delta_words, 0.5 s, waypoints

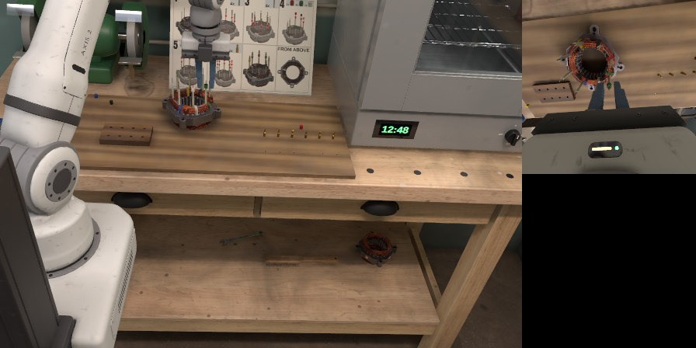R -90 623 1112, 0 100 0, 100 0 3, 18. Base. Camera 767, 5 63 78, 100 -7 0

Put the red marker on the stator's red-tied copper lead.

R right 3 up 19
